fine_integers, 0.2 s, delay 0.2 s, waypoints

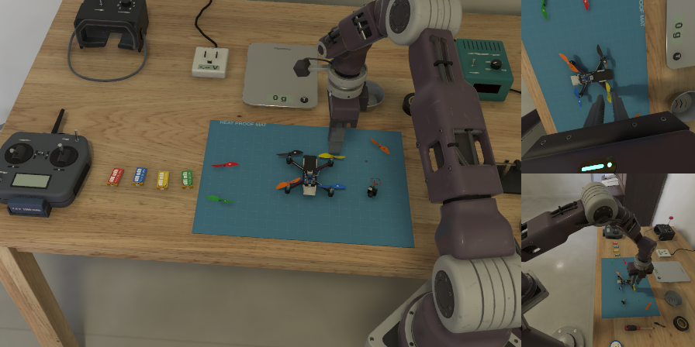R 533 -256 78, 0 0 -100, 75 -66 0, 18. Camera 39 400 952, 47 -43 -77, -66 -75 2
53319,-25564,7786,-28636,-12869,-40,1807

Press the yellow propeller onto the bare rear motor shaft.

53348,-25580,11317,-28618,-12860,-29,5807
